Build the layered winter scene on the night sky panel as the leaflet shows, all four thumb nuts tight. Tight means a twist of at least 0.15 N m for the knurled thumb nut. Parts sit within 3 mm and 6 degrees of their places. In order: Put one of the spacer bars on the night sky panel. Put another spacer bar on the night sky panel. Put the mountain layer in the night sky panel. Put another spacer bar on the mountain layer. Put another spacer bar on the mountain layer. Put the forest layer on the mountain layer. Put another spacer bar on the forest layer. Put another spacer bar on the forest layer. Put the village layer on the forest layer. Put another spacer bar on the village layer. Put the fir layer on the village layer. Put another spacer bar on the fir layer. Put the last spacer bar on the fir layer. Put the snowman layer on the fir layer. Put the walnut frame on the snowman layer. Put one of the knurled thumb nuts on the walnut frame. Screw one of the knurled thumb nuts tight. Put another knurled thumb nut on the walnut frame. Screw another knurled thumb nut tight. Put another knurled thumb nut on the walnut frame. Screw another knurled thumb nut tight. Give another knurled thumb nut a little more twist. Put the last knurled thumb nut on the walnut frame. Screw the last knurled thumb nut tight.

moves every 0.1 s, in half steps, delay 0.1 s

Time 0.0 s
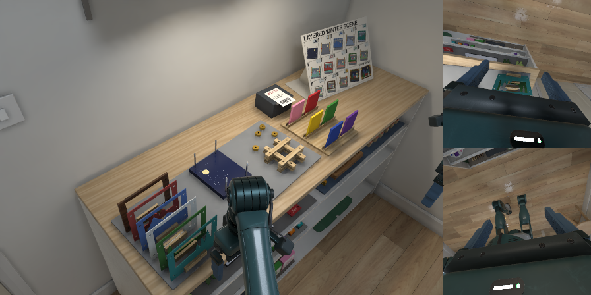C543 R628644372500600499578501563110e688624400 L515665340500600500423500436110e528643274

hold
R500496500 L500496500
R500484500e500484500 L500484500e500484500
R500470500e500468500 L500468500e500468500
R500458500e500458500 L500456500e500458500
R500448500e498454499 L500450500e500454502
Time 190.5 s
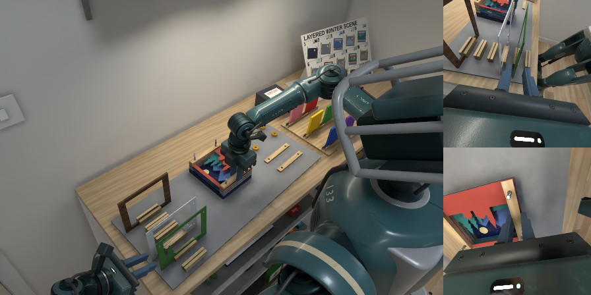C543 R518707434499600500570501429017e584632464 L461698355561548563572501430024e477648269

hold
R500500500500500500500
hold
hold
hold
R500484500
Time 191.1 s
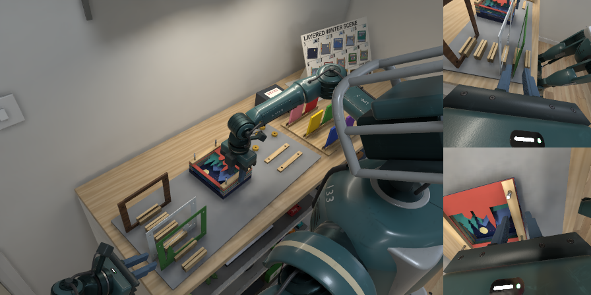C543 R518707434499600500570501429034e584632464 L461698355561548563572501430024e477648269

R500468500
R500450500
R505438503
R524448513
R546468528
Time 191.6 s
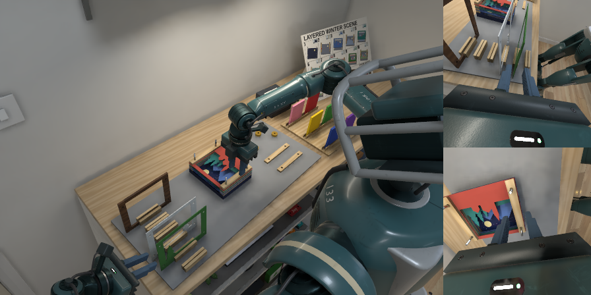C543 R518696435499600500570501429034e586627465 L461698355561548563572501430024e477648269

R559488537
R563502538
R567508539
R567508539
R566508541e575502510
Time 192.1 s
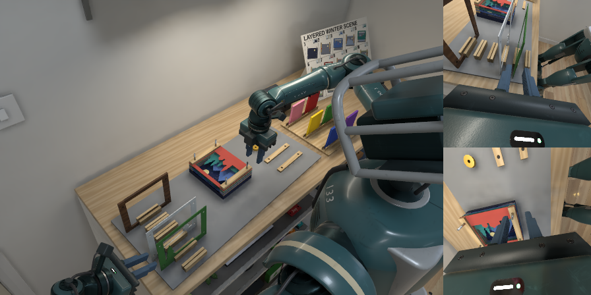C543 R534693444499600500571501429034e604626470 L461698355561548563572501430024e477648269

R566508539e574502506
R566508539e575506502
R568508541e574510498
R566506539500498500500e577512495
R566508539e574512490
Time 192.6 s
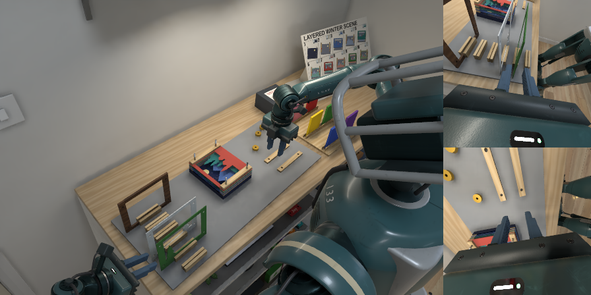C543 R552695455499600500570501429034e625628472 L461698355561548563572501430024e477648269

R565520537e569514487
R558530533
R541548525
R524566515
R510570508
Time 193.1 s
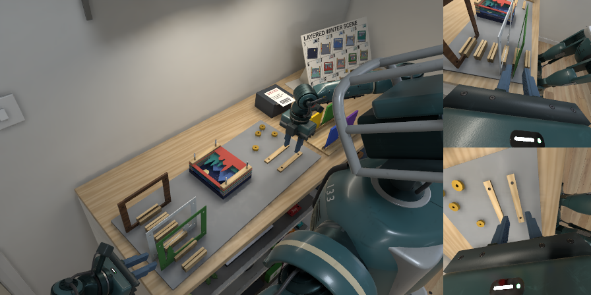C543 R568702464498600500571501430034e642632469 L461698355561548563572501430024e477647269

R502566501
R500550498
R500532500
R500518500
R500512500
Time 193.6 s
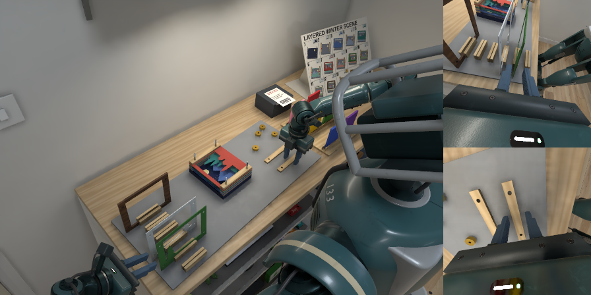C543 R569718465499600500571501430034e641637470 L461698355561548563572501430024e477647269

hold
hold
R500500500500500500466
hold
hold
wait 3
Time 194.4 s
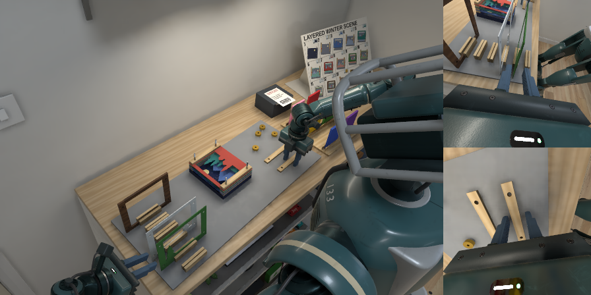C543 R570719465499600500571501430031e640637470 L461698355561548563572501430024e477647269

hold
hold
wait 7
L505504505
L508506508
L512510514
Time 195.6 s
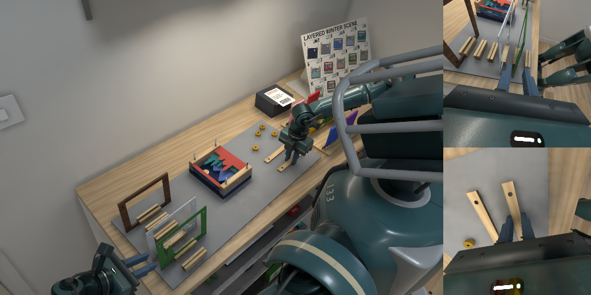C543 R570719465499600500571501430017e640637470 L462698356561548563572501430024e477647269

L515514517
L517516518500500498500
L517514518
L514510515
L508508508
